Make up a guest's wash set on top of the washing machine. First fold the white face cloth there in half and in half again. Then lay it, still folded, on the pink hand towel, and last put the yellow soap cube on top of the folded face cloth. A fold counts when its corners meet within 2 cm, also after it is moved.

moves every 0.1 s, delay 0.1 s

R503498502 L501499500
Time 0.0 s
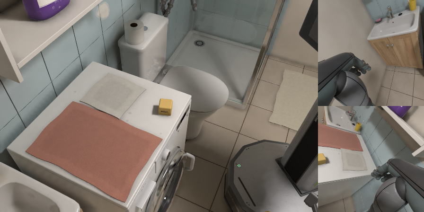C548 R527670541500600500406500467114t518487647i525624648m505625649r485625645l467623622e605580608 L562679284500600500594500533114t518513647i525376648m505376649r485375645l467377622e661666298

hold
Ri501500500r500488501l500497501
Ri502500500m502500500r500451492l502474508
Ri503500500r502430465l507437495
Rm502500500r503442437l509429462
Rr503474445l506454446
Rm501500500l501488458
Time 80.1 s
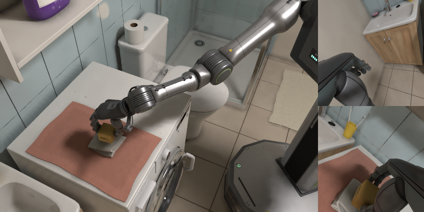C548 R455725417487599505405486527051t518520648i528589649m507588649r488550567l474549561e558680460 L562705283500600500594500533114t518513647i525376648m505376649r485375645l467377622e661691298

hold
R502501500
hold
hold
hold
hold
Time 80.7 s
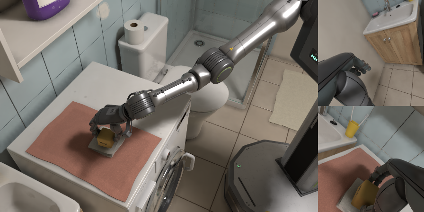C548 R455729415487599504405486527051t518520648i528589649m507588649r488550567l474549561e557677459 L562705283500600500594500533114t518513647i525376648m505376649r485375645l467377622e661691298

R503499503
R504499503
hold
hold
hold
hold
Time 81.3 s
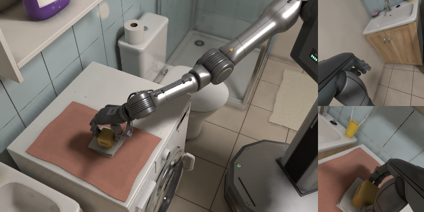C548 R455729415486599504405486527051t518520648i528589649m507588649r488550567l474549561e558678459 L562705283500600500594500533114t518513647i525376648m505376649r485375645l467377622e661691298

Rt501516498i499492499m500492498
Rt500501500i500499500m500499500
Rt500499500i500501500m500501500
hold
Rt500500499i500501500m500501500
Ri500501500m500501500
Rt500496500i500505500m500504500
Rt500493500i500508500m500509500r500499502l500499502
Rt500491500i500510500m500511500r500498507l501498506
Rt500492500i500510500m500510500r500500506l500498505
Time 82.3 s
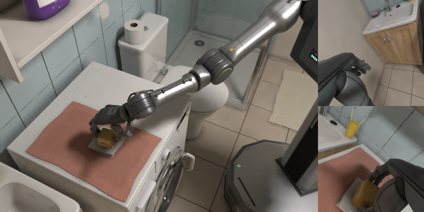C548 R455729415487599504405486527066t518513648i528597649m508597649r488550568l474549562e558678459 L562705283500600500594500533114t518513647i525376648m505376649r485375645l467377622e661691298

Ri500506500r500499503
Rr500500502l500500502
Rr500500502l501500502
Rr500500502l501500502
Rr500500502l501500502
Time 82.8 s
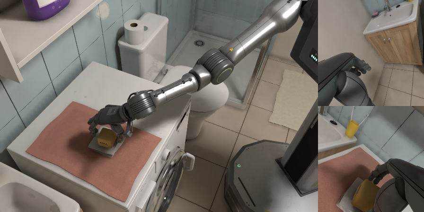C548 R455729415487599504405486527081t518506648i528604649m508604649r488549575l474547568e558678459 L562705283500600500594500533114t518513647i525376648m505376649r485375645l467377622e661691298

Rt500501500r500500502l500500502
R502498502r500500502l500500502
Rr500499502
R502497502
hold
R502493502
R502487502
R503476503
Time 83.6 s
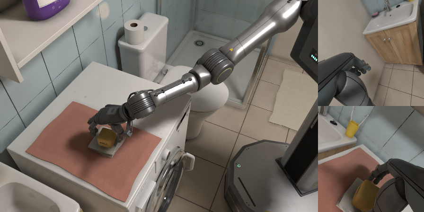C548 R455728415487599504405486527080t518507648i528604649m508604649r488548578l474547571e558678459 L562705283500600500594500533114t518513647i525376648m505376649r485375645l467377622e661691298

R504463503
R508458504500498500500
R516463507500494499500
R523472509500491499500
R528479512500489499500
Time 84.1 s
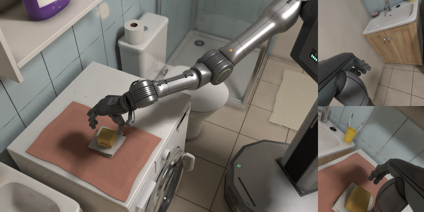C548 R458716416487599504404486524080t518507648i528604649m508604649r488548578l474547571e558680461 L562705283500600500594500533114t518513647i525376648m505376649r485375645l467377622e661691298

R534483514500487499500
R541489516500485498500
R547493518500483498500
R552496519500481498500
R553497519500480498500
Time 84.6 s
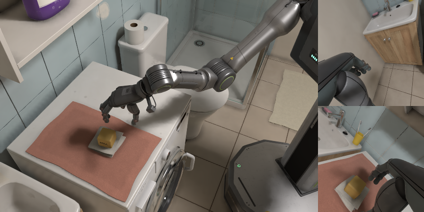C548 R471711421487599501401487506080t518507648i528604649m508604649r488548578l474547571e565696467 L562705283500600500594500533114t518513647i525376648m505376649r485375645l467377622e661691298

R548498517500481498500
R540498514500484497500
R527499510
R515499506500494498500
hold
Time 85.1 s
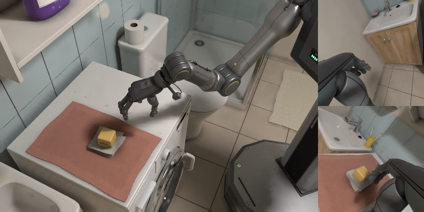C548 R487710426489599498402489486080t518507648i528604649m508604649r488548578l474547571e573709473 L562705283500600500594500533114t518513647i525376648m505376649r485375645l467377622e661691298

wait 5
R500499501
hold
R500499500
hold
hold
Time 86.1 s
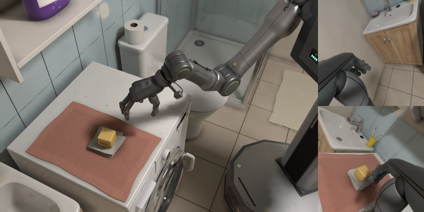C548 R488710426490599498402490484080t518507648i528604649m508604649r488548578l474547571e573710474 L562705283500600500594500533114t518513647i525376648m505376649r485375645l467377622e661691298

hold
hold
R497502501499505501500t500504500i500497500m500497500
R493506501498510503500t500508500i500494500m500493500
R488509501498515504500t500510500i500491500m500490500
R485512500497519505500t500511500i500489500m500489500
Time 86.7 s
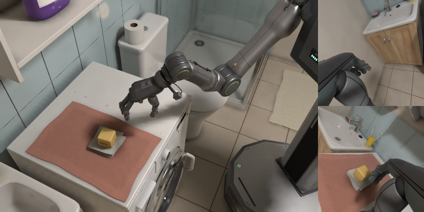C548 R486711426489599498401488490070t518512648i528600649m508600649r488548578l474547571e574710473 L562705283500600500594500533114t518513647i525376648m505376649r485375645l467377622e661691298

R483513500497521506500t500511500i500489500m500489500
R483513499497522506500t500510500i500489500m500489500
R483514499498523507500t500509500i500489500m500490500
R483513499498523507500t500509500i500489500m500490500
R482514498499523507500t500509500i500494500m500495500
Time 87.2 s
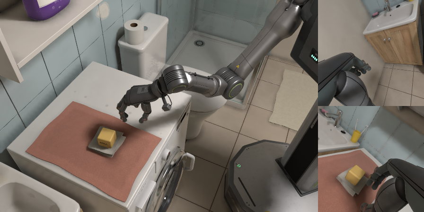C548 R480716426482598498403483515040t518526648i529584649m508584649r488548578l474547571e576709469 L562705283500600500594500533114t518513647i525376648m505376649r485375645l467377622e661691298

R482514498499523507500t500503500i500496500m500495500
R482516498500522508500t500503500
R483519498500521508500t500502499i499497499m500497499
R486522497501518508500t501510498i499494499m500495498r500500497l501500498
R489525497502514507500t500501500i500499500m500501500r500500501l501500500
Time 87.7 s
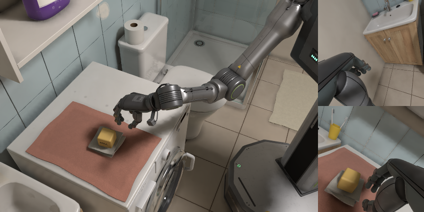C548 R472722425473596504414474543024t518534648i528576649m508576649r488548578l474547571e575704462 L562705283500600500594500533114t518513647i525376648m505376649r485375645l467377622e661691298

R493527497502508507500t500502500i500499500m500499500r499500500
R495528497503504506500t499496501i500503500m500503501r500500502
R497527498
R497525499
R497520501501500502500
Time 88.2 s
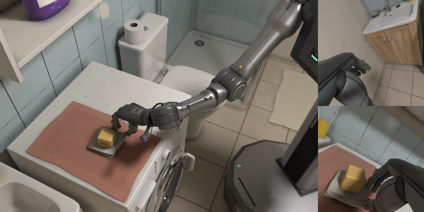C548 R468732423467594510422466553022t518536648i528575649m508576649r488548579l475547571e575701459 L562705283500600500594500533114t518513647i525376648m505376649r485375645l467377622e661691298

R498515502500500501500
R499509502
hold
hold
hold
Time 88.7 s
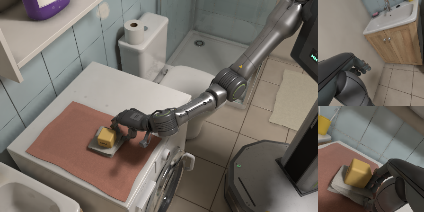C548 R467738423465593511423465553023t518536648i528576649m508576649r488548579l475547571e575701459 L562705283500600500594500533114t518513647i525376648m505376649r485375645l467377622e661691298

hold
R501501501500497500500t500503500i500498500m500497500
R502502500501494501500t500504500i500497500m500495500
R503502500502491503500
R503502499503490505500t500499500i500501500m500499500
R503502500t501509498i500496499m500496498r500500498l500500499
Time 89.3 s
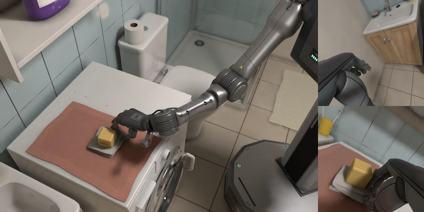C548 R467738423464593510421464549017t518539648i528574649m508573649r488548579l475547571e576703460 L562705283500600500594500533114t518513647i525376648m505376649r485375645l467377622e661691298

R503501500t502518494i499490497m499491496r500500496l500500497
R502497501t502524491i498487496m499488495
R501492501r500500496l501501497
R502486502500499500500t501513495m500493497r500500497l501501497
R503482503t502510497i499492498r500500497l501501497
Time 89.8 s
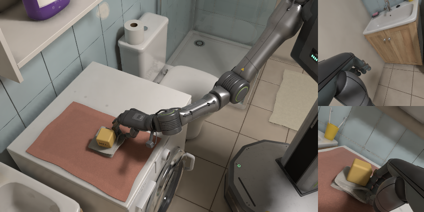C548 R467738423460591510419460543002t518551644i527571648m507569647r488548574l475548567e579707461 L562705283500600500594500533114t518513647i525376648m505376649r485375645l467377622e661691298

R503483503t502508498m500494498r500500497l500500497
Rt501506499i500494499r500501497l500500497
Rt501503500i500496499m500495499r500501497
Rt500500501i500497499m500496499r499501497l500501498
Rt500498501i500497499m500497499r499501498l500501498
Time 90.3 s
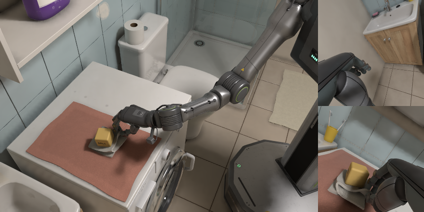C548 R468733423460591509419460542002t519550645i528570649m508569649r489548570l475548563e579707461 L562705283500600500594500533114t518513647i525376648m505376649r485375645l467377622e661691298

Rt500498501i500498500r499502499l500501499
Rt500498501i500499500m500499500r500501501l500500501
Rt499498500r500500503l501499503
R502496503t499498500i500501500m500501500l501499502
R504487505499500498500t499490501i501509501m500509501r500500502l501499504
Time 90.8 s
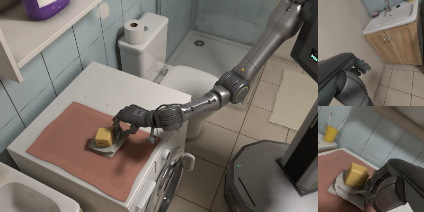C548 R468733423460591509419460542004t519546647i528569648m508567648r488550569l474549563e579707461 L562705283500600500594500533114t518513647i525376648m505376649r485375645l467377622e661691298

R507476508498499496500t500479501i501520501m500521501r500500502l500499505
R512464512497497493500t500474501i500521501m500525501r500497505l500499503
R517458513497492491500i500517500r500497505l500500502
R523459511498484489500l500500502
R526464508499477487500r500500502
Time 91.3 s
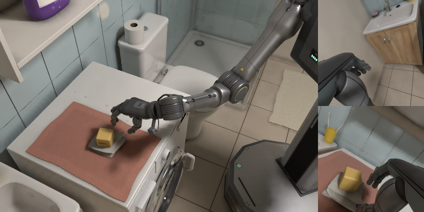C548 R471725425465593506416465541054t518520648i528591650m508593650r488547575l474547568e579708463 L562705283500600500594500533114t518513647i525376648m505376649r485375645l467377622e661691298

R527471505501472487500r500501502l500500502
R526476503502469487500
R526481501504469488500l501500501
R523483500504471489500l501499501
R520486500504475491500
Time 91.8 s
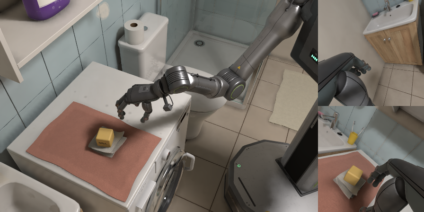C548 R482713427481598498402482506060t518517648i529595649m508595650r488547578l474547570e576711471 L562705283500600500594500533114t518513647i525376648m505376649r485375645l467377622e661691298

R516488500503481493500
R510492500502487495500
hold
hold
hold
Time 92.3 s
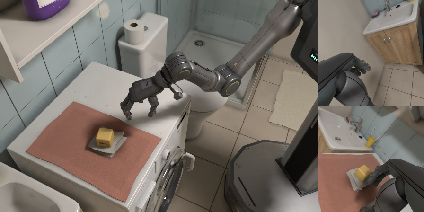C548 R487710426489599499402489485060t518517648i529595649m508595650r488547578l475546571e574710474 L562705283500600500594500533114t518513647i525376648m505376649r485375645l467377622e661691298

hold
R491500498500503500500
R480500495499506501500t500496500i500503500m500504500
R466501490499510501500t500493500i500507500m500507500
R457502487499512502500t500490500i500510500m500510500
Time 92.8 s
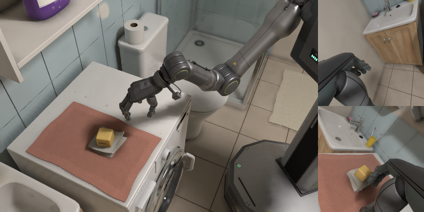C548 R484710425490599499401489487064t518515648i529597649m508597650r488547578l475546571e571707473 L562705283500600500594500533114t518513647i525376648m505376649r485375645l467377622e661691298

R452505485500513502500t500489500i500511500m500510500
R450508485500514502500
R451510485500514503500
R454512486500513503500
R461512488499511503500
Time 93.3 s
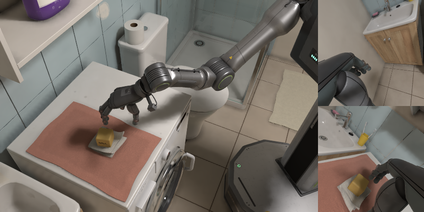C548 R467713420489599501401489503088t518503648i529609649m508608650r488547578l475546571e563695469 L562705283500600500594500533114t518513647i525376648m505376649r485375645l467377622e661691298

R468511491499509502500
R480507495499506502500
R489503498
hold
hold
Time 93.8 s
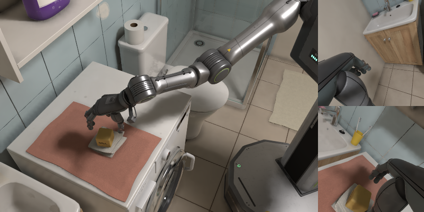C548 R455717416487599502402487514088t518502648i529609649m508608650r488547578l475546571e557681464 L562705283500600500594500533114t518513647i525376648m505376649r485375645l467377622e661691298

hold
hold
R502505501m500499500
R502511501t500504500i499496500m500495500
R502516501t500507500i499493500m500492500
